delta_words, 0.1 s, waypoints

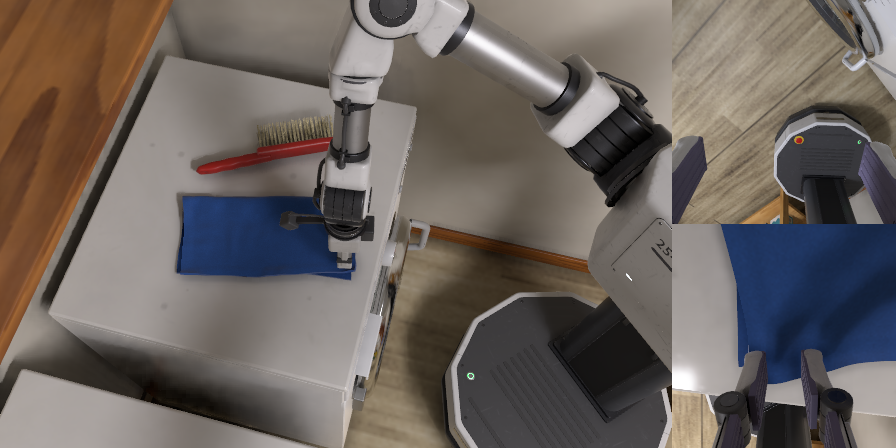R 12 1099 467, 0 100 1, 5 -1 100, 23. L 109 930 -210, 0 100 0, -51 0 86, 96. Camera 1139, 0 90 43, 100 0 0

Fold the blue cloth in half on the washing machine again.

R up 2 near 4 tipaway 0 open 9 L right 0 tipaway 0
